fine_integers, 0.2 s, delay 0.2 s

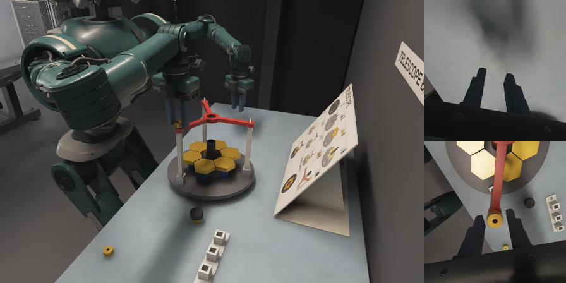R 306 -113 1036, 2 -1 -100, 98 -19 2, 33. L 358 318 911, 0 0 -100, 87 -50 0, 28. Base. Camera 622 -753 1382, -28 82 -50, 94 33 1
30594,-11323,103620,24134,19820,73,3271,35759,31771,91053,-27151,-15770,12,2829,0,0,0

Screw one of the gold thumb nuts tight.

30608,-11305,103598,24135,19820,73,0,35796,31813,91071,-27151,-15775,13,2829,-1,11,0
